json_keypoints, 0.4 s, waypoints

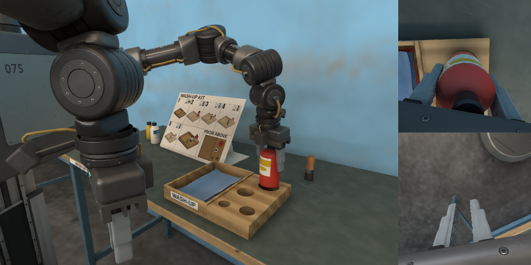R 419 -198 178, 0 0 -100, -70 71 0, 18. L 620 280 114, 11 12 -99, 75 -66 0, 59. Base. Camera 588 -426 401, -25 93 -27, 97 25 -2
{"right": {"points": [419.7, -197.6, 298.3, 432.5, -211.3, 178.3, 406.1, -184.6, 178.3]}, "left": {"points": [606.4, 264.7, 232.6, 649.6, 253.6, 114.4, 589.7, 305.6, 114.2]}, "base": [0.0, 0.0, 0.000]}

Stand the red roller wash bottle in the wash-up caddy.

{"right": {"points": [419.3, -198.3, 298.4, 432.1, -211.9, 178.4, 405.8, -185.2, 178.4]}, "left": {"points": [606.0, 264.4, 229.4, 647.3, 254.8, 111.1, 591.2, 303.7, 111.0]}}
